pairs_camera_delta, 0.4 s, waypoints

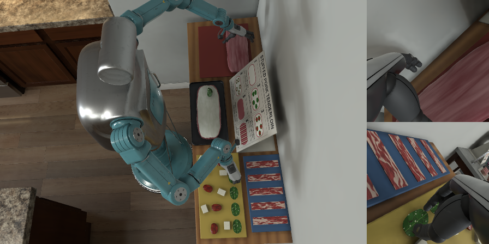R 239 262 1468, 9 38 92, 42 82 -38, 17, tips 15 25 124, 15 70 126, 6 43 74. L 306 -448 1715, 9 38 92, -100 4 8, 96, tips 15 32 111, 21 -125 112, 4 -125 113. Base. Camera 2367, -9 -38 -92

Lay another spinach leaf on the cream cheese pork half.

R: position x=+0 y=+5 z=+12 rotation rx=-0.1 ry=+0.2 rz=+0.5 grip=+1 thumb thumb_x=+0 thumb_y=+0 thumb_z=+0 index index_x=+0 index_y=+0 index_z=+0 middle middle_x=+0 middle_y=+0 middle_z=+0 | L: position x=+0 y=+0 z=+0 thumb thumb_x=-1 thumb_y=+1 thumb_z=-1 middle middle_x=+0 middle_y=+0 middle_z=+0 | base forward=+0 left=+0 turn_left=+0.0
